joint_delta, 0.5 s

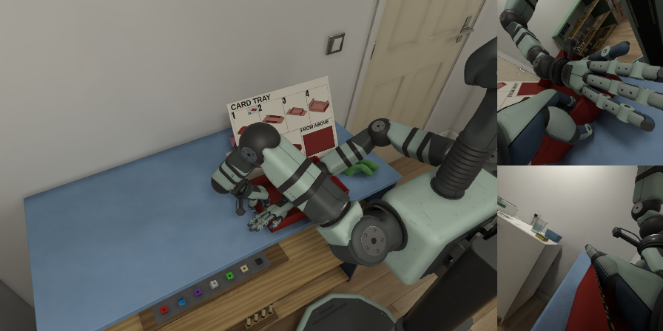R joints 83 -6 54 77 -17 -20 -75, 328 253 3, -39 49 -78, 4 85 52, 23, tips 45 88 62, 22 121 81, 4 126 89, -15 122 82. L joints 129 22 -16 103 -40 -37 -101, 422 251 22, 0 0 -100, 8 100 0, 15, tips 13 -26 104, 18 -53 105, 3 -53 105, -10 -54 103. Torso joints 742. Base. Camera -156 608 911, 62 -34 -71, -48 -88 0

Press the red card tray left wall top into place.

R503505505505510490524501t502500500i500499501m500503496r499498503 L501500500500500499501501t500501501i500501500m500501500r500500500 B500500500
